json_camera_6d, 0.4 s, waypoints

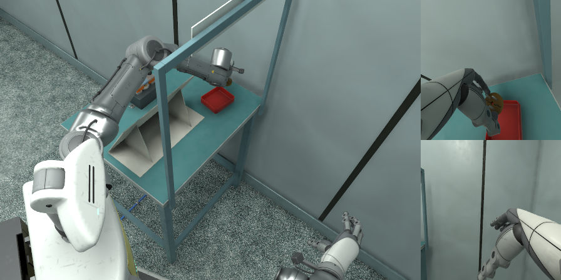R 325 246 939, 1 -15 99, 83 -55 -10, 104, tips 9 -10 133, 25 112 135, 7 113 135, -11 113 131. L 73 -270 1549, -5 60 80, -24 77 -60, 28, tips 15 -20 123, 17 -80 124, 7 -49 67, -11 -47 60. Base. Camera 1220, 5 -60 -80
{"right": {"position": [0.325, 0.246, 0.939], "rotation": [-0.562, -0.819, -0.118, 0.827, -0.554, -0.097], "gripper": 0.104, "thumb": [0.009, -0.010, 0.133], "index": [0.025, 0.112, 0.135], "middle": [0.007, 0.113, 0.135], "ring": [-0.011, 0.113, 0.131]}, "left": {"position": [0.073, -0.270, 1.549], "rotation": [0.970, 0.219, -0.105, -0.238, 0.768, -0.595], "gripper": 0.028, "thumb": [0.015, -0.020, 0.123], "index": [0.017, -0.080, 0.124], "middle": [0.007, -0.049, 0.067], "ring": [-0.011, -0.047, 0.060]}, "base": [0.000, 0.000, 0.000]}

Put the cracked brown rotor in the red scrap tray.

{"right": {"position": [0.325, 0.246, 0.939], "rotation": [-0.561, -0.819, -0.119, 0.828, -0.553, -0.097], "gripper": 0.104, "thumb": [0.009, -0.010, 0.133], "index": [0.025, 0.112, 0.135], "middle": [0.007, 0.113, 0.135], "ring": [-0.011, 0.113, 0.131]}, "left": {"position": [0.033, -0.231, 1.610], "rotation": [0.995, -0.045, 0.091, 0.091, 0.799, -0.594], "gripper": 0.013, "thumb": [0.016, -0.035, 0.119], "index": [0.019, -0.065, 0.119], "middle": [0.007, -0.049, 0.067], "ring": [-0.011, -0.046, 0.061]}, "base": [0.000, 0.000, 0.000]}
